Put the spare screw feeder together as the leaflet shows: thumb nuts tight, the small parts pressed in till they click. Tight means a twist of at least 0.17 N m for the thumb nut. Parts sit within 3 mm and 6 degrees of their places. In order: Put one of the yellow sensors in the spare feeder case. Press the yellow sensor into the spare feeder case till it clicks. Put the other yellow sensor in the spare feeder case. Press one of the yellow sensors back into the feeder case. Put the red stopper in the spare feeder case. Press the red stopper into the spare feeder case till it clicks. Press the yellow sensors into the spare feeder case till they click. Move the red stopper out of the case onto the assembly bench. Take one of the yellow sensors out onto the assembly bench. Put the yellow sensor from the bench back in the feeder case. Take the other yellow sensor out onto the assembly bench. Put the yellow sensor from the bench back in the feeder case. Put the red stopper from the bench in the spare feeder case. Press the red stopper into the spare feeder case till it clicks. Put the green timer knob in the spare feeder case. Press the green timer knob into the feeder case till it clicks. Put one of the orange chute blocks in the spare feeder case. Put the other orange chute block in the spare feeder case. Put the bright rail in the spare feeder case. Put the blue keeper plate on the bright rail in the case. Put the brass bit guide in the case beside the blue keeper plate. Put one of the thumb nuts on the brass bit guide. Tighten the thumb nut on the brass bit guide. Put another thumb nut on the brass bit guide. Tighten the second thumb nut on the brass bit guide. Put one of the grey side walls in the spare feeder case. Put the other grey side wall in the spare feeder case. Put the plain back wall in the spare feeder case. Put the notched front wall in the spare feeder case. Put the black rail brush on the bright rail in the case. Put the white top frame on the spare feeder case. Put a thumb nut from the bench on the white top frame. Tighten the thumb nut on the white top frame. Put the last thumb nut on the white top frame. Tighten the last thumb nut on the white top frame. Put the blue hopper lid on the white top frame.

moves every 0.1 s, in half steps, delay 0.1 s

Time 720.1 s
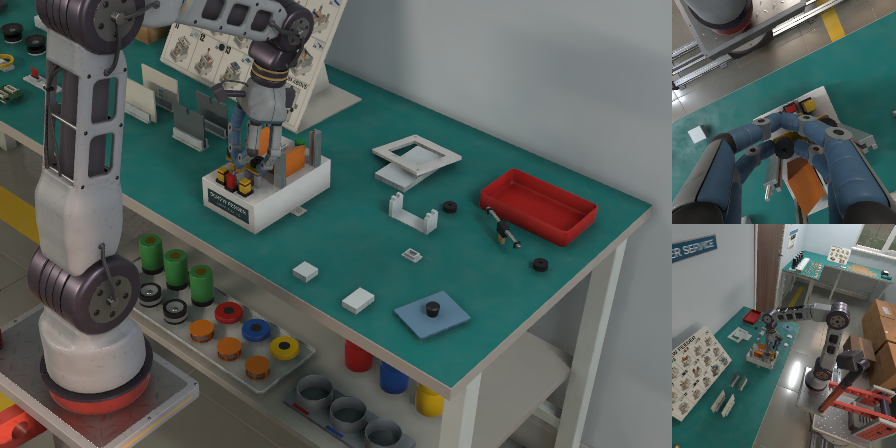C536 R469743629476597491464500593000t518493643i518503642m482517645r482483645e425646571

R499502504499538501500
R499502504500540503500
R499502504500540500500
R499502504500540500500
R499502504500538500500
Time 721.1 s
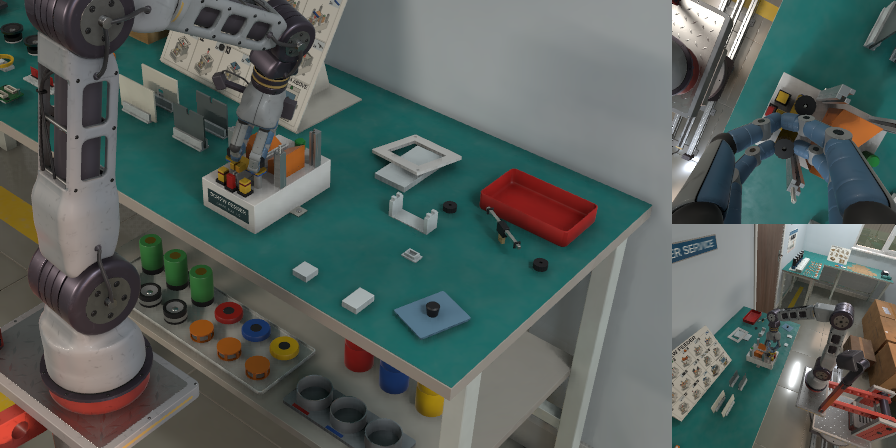C536 R469742632475597508529500596000t518493643i518503642m482517645r482483645e422645566

R502502504500538500500
R502502504500538500500
R503502503500538500500
R503502503500536500500
R501502501500528500500
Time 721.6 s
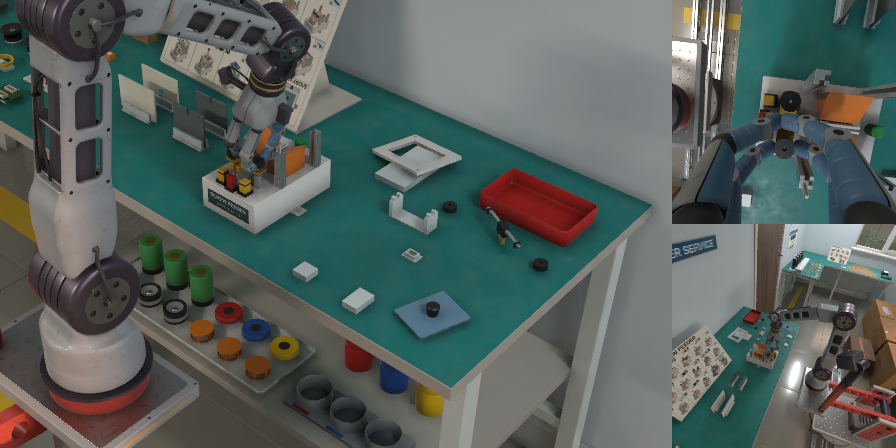C536 R470743633479597515558500581000t518493643i518503642m482517645r482483645e420645564

R501502501500518500500
hold
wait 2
Rt500511494i500485491m500473487r500526487
Rt500500499i500498499m500486495r500514495
Rt500488502i500514504m500501500r500499500
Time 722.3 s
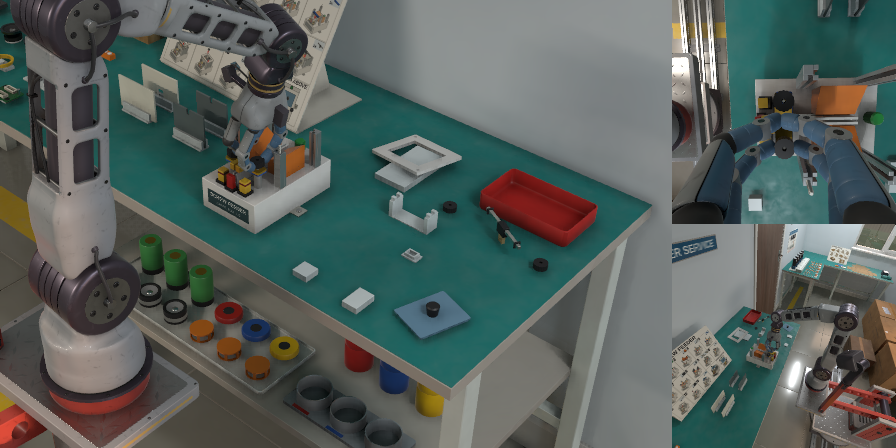C536 R470742634481597517564500576000t518492643i518503642m482517645r482483645e419645563

Rt500485503i500520505m500506501r500494501
Rt500487503m500507501r500493501
Rm500506501r500494501
Rm500502501r500498501
Ri500502500
